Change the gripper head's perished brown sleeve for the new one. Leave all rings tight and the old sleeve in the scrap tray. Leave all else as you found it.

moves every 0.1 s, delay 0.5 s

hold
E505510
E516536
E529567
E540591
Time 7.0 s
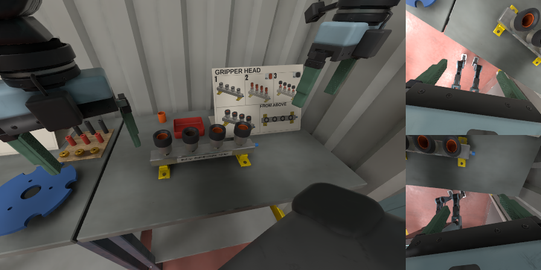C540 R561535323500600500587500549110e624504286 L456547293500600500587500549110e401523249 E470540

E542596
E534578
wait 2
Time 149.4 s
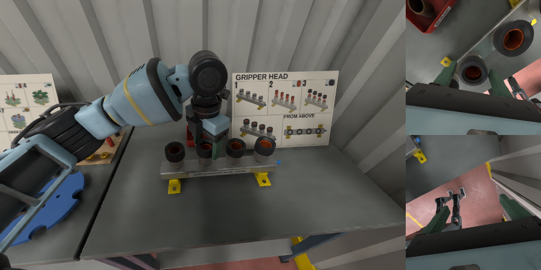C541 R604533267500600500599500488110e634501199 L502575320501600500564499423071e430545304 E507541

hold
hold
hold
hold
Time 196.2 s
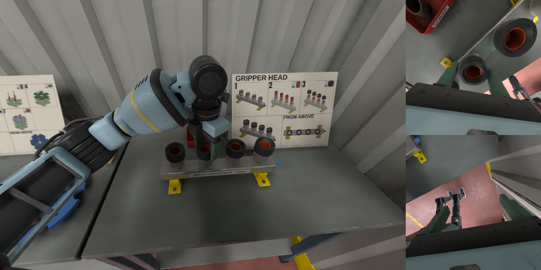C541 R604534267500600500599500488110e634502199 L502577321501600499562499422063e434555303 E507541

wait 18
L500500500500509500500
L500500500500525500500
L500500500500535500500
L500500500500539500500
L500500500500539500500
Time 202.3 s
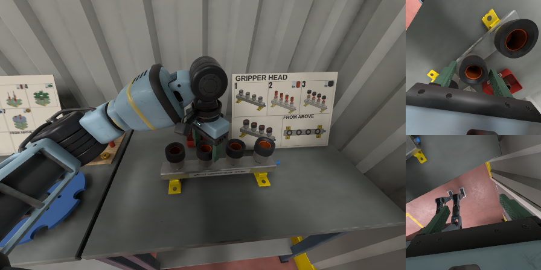C541 R604534267500600500599500488110e634502199 L501577321500600501433499575071e431549304 E507541

L499500500500469500500
L499500500500469500500
L500500500500470500500
L500500500500470500500
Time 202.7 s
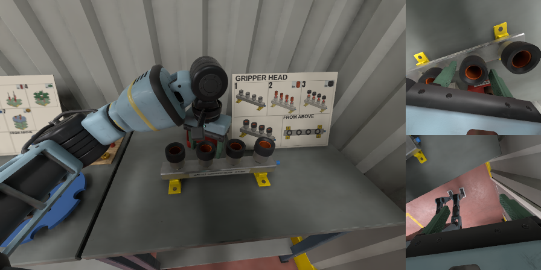C541 R604534267500600500599500488110e634502199 L501577320499600501408499539071e432550303 E507541

L500500500500470500500
L500500500500470500500
L500500500500469500500
L501500500500469500500
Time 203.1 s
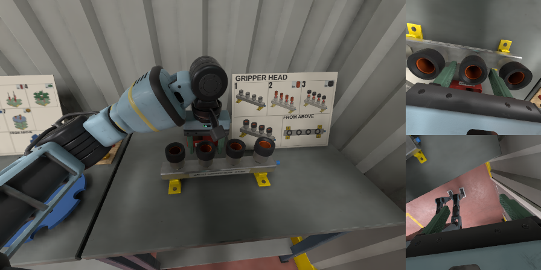C541 R604534267500600500599500488110e634502199 L501577320499600501400499493071e432551303 E507541

L501500500500470500500
L500500500499470500500
L499500500499470500500
L500500500500469501500
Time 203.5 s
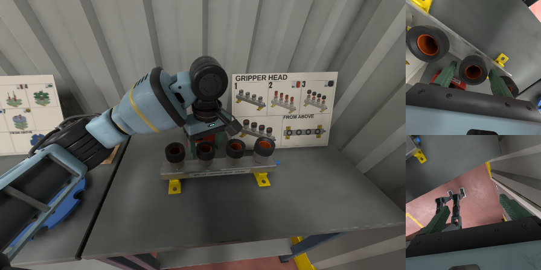C541 R604534267500600500599500488110e634502199 L501577320499600500414499450071e433553303 E507541

L500500500500469501500
L500500499500469500500
L500500500500470500500
L500500500500469500500
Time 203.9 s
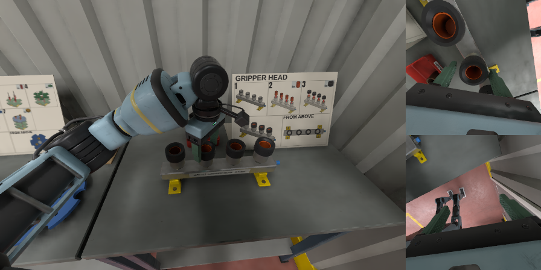C541 R604534267500600500599500488110e634502199 L502577320499600500441499419071e434554303 E507541

L500500500500469500500
L500500500500470500500
L500500500500470500500
L500500500500470500500
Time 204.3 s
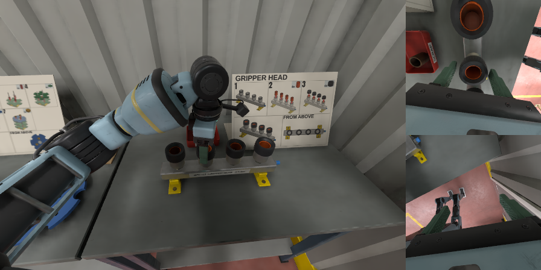C541 R604534267500600500599500488110e634502199 L502577320499600499483499401071e434554303 E507541

L500500500500477500500
L500500500500489500500
L500500500500497500500
hold
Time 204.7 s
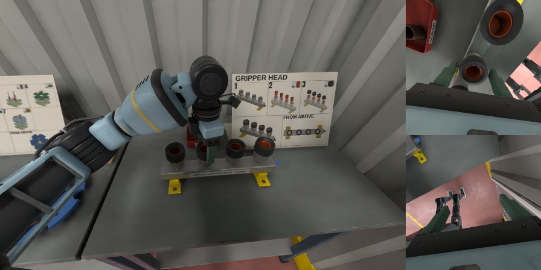C541 R604534267500600500599500488110e634502199 L502577320500600499530499405071e434554303 E507541

hold
hold
hold
hold
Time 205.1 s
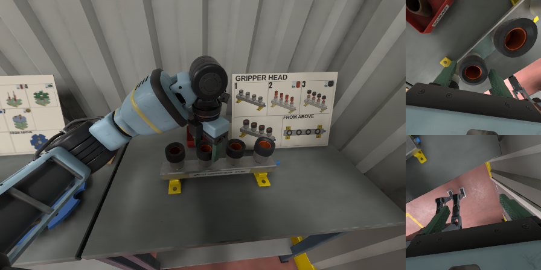C541 R604534267500600500599500488110e634502199 L502577320500600499564499423071e434555303 E507541

L500500500500500500492
hold
L500500500500500500492
L500500500500500500492
L500500500500500500492
L500500500500500500492
hold
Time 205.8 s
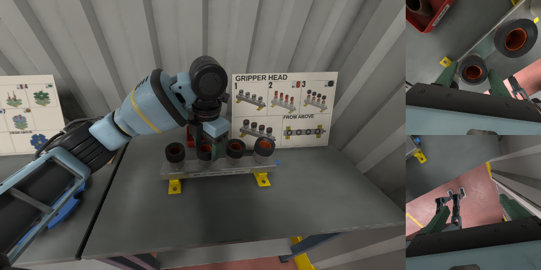C541 R604534267500600500599500488110e634502199 L502577320500600499564499423063e434555303 E507541

L500500500500500500492
hold
hold
hold
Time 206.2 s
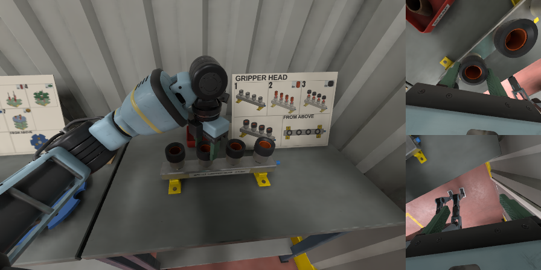C541 R604534267500600500599500488110e634502199 L502577320500600499564499423056e434555303 E507541

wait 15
L500500500500509500500
L500501500500525500500
L500501500500537500500
L501500500500535500500
L500500499500525500500
L500500499500518499500
L500500499499516499500
L501500499499515500500
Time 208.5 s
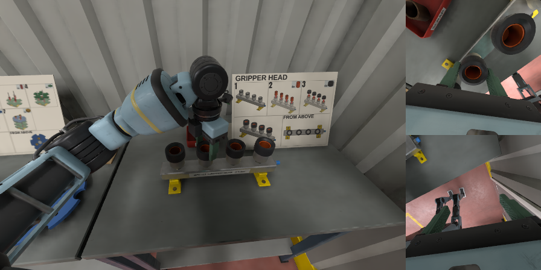C541 R604534267500600500599500488110e634502199 L502577320500600499556499417056e434554303 E507541

L501500500499515500500
L501500500500515500500
L500500500500515499500
L500500500499514499500
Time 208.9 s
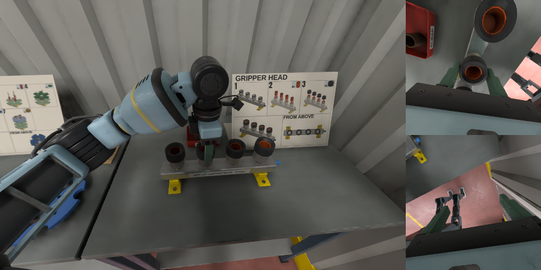C541 R604534267500600500599500488110e634502199 L502577320499600499516499401057e433553303 E507541

L500500500499520500500
L500500500500530500500
L500500500500539500500
L500500500500487500500
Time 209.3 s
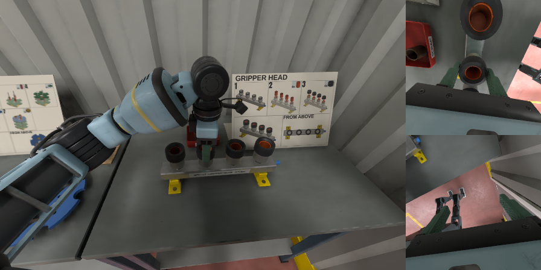C541 R604534267500600500599500488110e634502199 L502577320499600499497499400056e434553303 E507541

hold
hold
hold
hold
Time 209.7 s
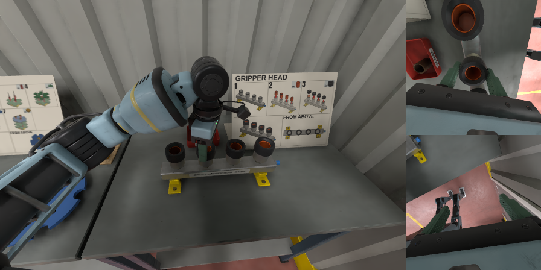C541 R604534267500600500599500488110e634502199 L502578320499600500465499406056e433552303 E507541

L500500500500500500516
hold
hold
hold
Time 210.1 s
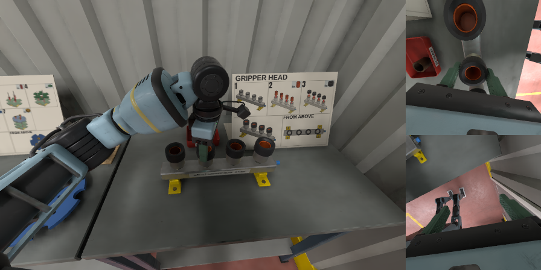C541 R604534267500600500599500488110e634502199 L502578320499600500475500403056e433553303 E507541

hold
hold
hold
hold
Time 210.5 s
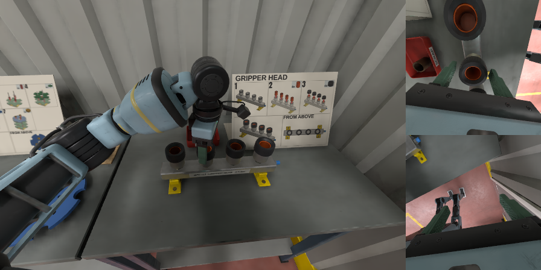C541 R604534267500600500599500488110e634502199 L502578320499600500475500403072e433553303 E507541

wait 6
L500500500500493500500
L500500500500481500500
L499500499500472500500
L499500499500469500500
L500500500500469500500
L500500500500470500500
L500500500500477500500
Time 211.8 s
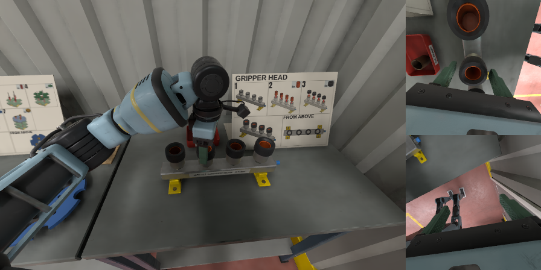C541 R604534267500600500599500488110e634502199 L502578320499600500483500402072e433553303 E507541

L500500500500488500500
hold
hold
L499500500
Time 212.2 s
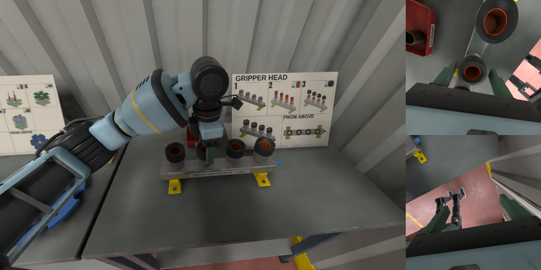C541 R604534267500600500599500488110e634502199 L502577320500600500528500404072e434554303 E507541

hold
hold
hold
L500500500500500500460
L500500500500500500460
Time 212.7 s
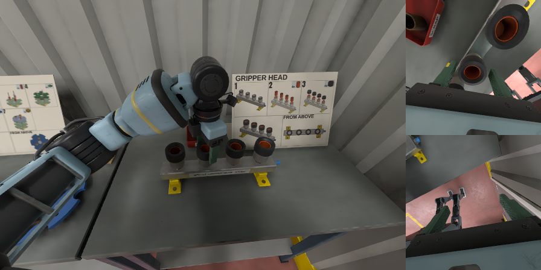C541 R604534267500600500599500488110e634502199 L502578320500600500543500410072e434555303 E507541

L500500500500500500460
L501500499500501500460
L500500499500501500490
L500500499500500500490
L500500499500500500490
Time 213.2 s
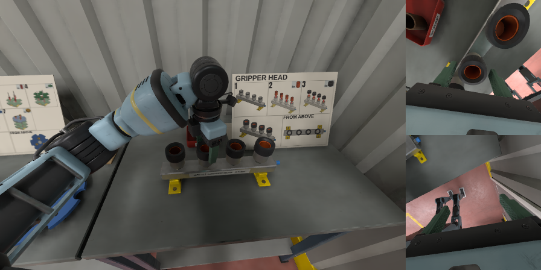C541 R604534267500600500599500488110e634502199 L502578320500600500543500410072e434555303 E507541

hold
L501500500
hold
hold
L500500500
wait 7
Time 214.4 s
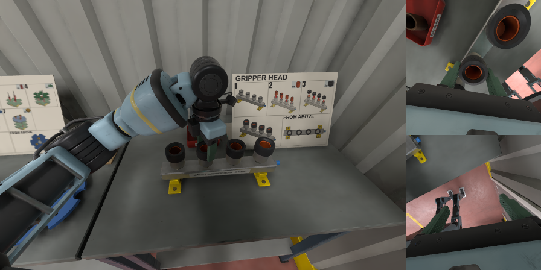C541 R604534267500600500599500488110e634502199 L502578320500600500543500410055e434554303 E507541

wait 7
L500500500500502500500
L500500500500507500500
L500500500500511500500
L500500500500512500500
L500500500500512500500
L500500500500514500500
L500500500500497500500
hold
hold
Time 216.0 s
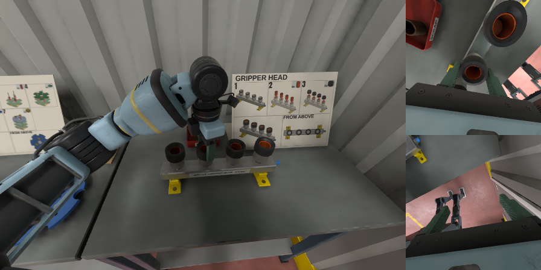C541 R604534267500600500599500488110e634502199 L502578320500600500535500406055e434554303 E507541

hold
hold
L500500500500498500517
hold
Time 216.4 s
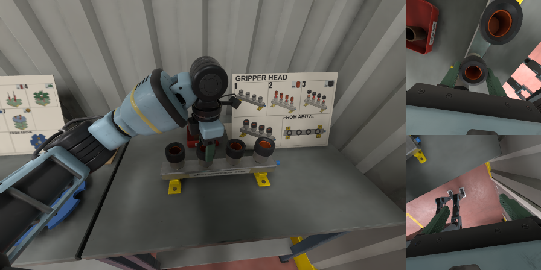C541 R604534267500600500599500488110e634502199 L502578320500600500530500405055e434554303 E507541

hold
hold
hold
hold
hold
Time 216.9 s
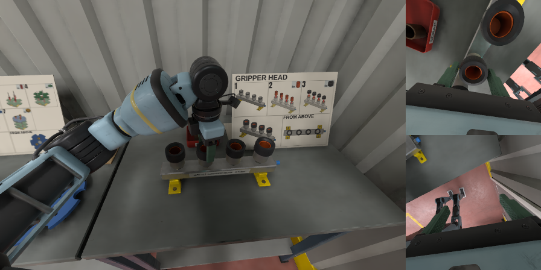C541 R604534267500600500599500488110e634502199 L502578320500600500531500405069e434554303 E507541

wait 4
Re498505501 L500490500500500500504e496485504
L500480500e495474505
L499476500e497471503
L500476499500499500519e497472501
L498484495500492500500e495477500
L497487492500485500500e492479499
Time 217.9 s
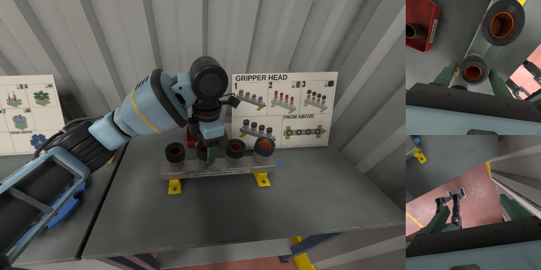C541 R604534267500600500599500488110e634502199 L502578320500600500532500405071e434554303 E507541

L497488491500482500500e491479498
L497490490500482500500e492480497
L497489490500482499500e492479497
L497490490500482499515e491478496
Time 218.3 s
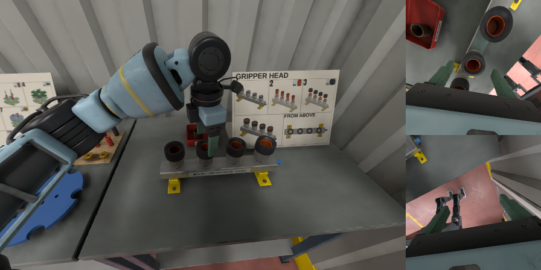C541 R604532266500600500599500488110e633501199 L502566319500600500533500406089e432540304 E507541

Re500502500 L496494489499482500500e491481496
L495493488500483500500e489478494
L493501487499483501500e489484495
L494495488500483500500e489480493
